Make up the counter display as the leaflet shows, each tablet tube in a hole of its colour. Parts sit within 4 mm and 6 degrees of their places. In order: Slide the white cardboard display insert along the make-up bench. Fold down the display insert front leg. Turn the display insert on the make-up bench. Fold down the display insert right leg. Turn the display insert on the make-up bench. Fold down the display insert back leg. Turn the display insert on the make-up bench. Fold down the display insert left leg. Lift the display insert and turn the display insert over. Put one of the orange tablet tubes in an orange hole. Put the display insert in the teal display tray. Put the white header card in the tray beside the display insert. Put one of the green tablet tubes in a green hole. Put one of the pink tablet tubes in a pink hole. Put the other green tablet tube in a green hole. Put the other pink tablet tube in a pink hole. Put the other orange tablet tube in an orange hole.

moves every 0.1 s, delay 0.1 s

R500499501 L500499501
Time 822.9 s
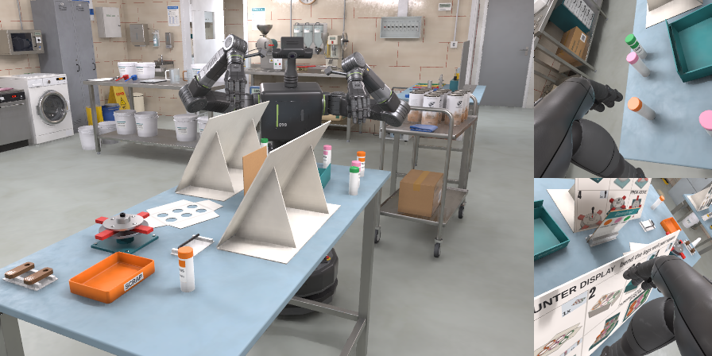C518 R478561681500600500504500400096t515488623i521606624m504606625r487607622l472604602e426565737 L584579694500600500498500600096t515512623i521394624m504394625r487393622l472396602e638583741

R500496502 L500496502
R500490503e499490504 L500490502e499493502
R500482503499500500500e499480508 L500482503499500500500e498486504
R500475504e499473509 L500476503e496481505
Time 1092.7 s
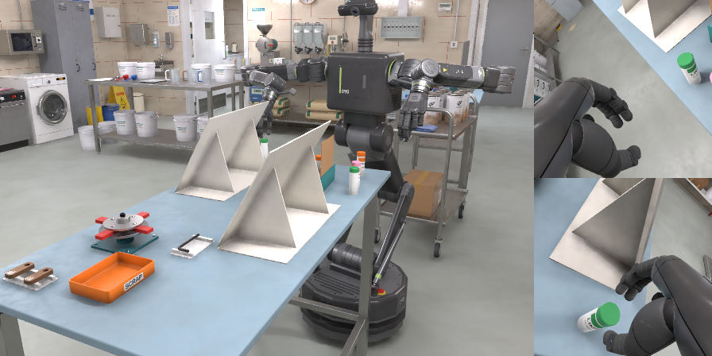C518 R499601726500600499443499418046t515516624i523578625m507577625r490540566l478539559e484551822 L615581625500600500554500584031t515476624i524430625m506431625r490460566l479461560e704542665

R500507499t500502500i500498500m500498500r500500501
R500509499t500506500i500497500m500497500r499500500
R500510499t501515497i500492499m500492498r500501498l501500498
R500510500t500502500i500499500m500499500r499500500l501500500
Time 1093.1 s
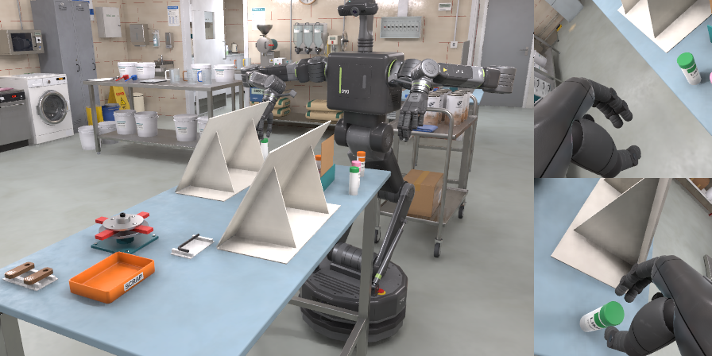C518 R499603726500600499443499418040t515520624i523575625m506575625r490540566l478539559e484552822 L615581625499600500554500584031t515476624i524430625m506431625r490460566l479461560e704542665

R500508500t500495501m500502501r500500501l500500501
R500506500t499490502i500504501
R500503500l500500501
R500501500t500498500
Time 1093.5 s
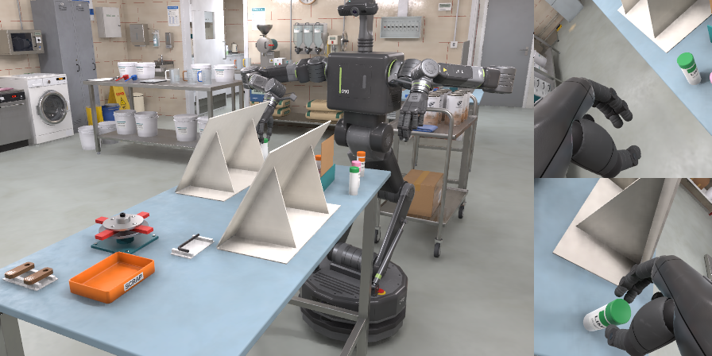C518 R499607726500600499443499418038t515521624i523574625m506574625r490540566l478539559e484553822 L615581625499600500554500584031t515476624i524430625m506431625r490460566l479461560e704542665

hold
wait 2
Rt500506500i500494500m500494500
R500500499t500511500i500489500m500489500
Rt501511498i500495499m500495498r500500499l500500499
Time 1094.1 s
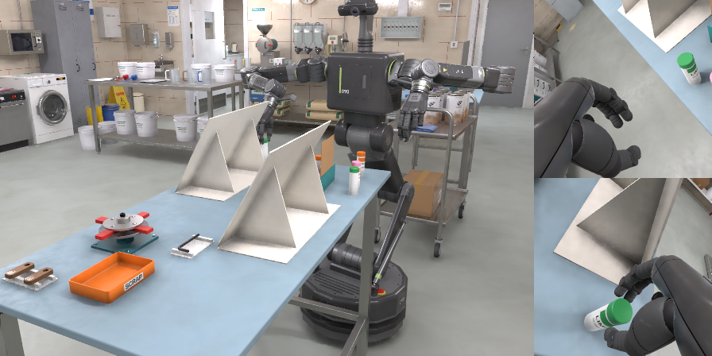C518 R499607726500600499443499418035t515521624i524572625m506572626r490540566l479539560e484553821 L615581625499600500554500584031t515476624i524430625m506431625r490460566l479461560e704542665

Rt500501500i500499500m500498500r500500499l501500500
Rt500506498i500496499m500495498
Rt502521494i498486497m499486496r500500498l500500498
Rt504537484i497479493m499479491r500500497l500500497
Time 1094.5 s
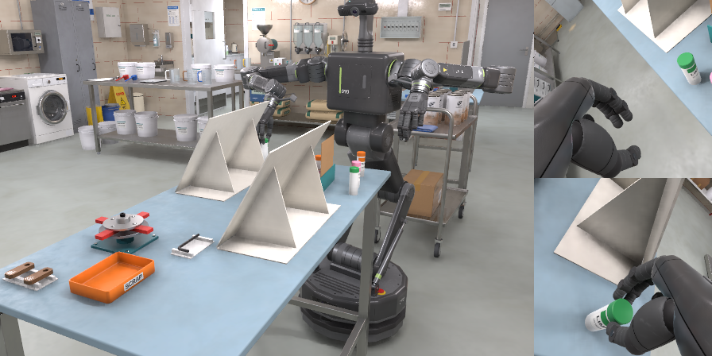C518 R499607725500600499443499418026t515526624i524567625m507567625r490540565l479539559e484553821 L615581625499600500554500584031t515476624i524430625m506431625r490460566l479461560e704542665

Rt505542480i497479492m499478490
Rt505541481m499480491r500500497l501501497
R499494500t503533486i498484494m499483493r500500497
R499485500t502525491i499488496m499487495l501501498
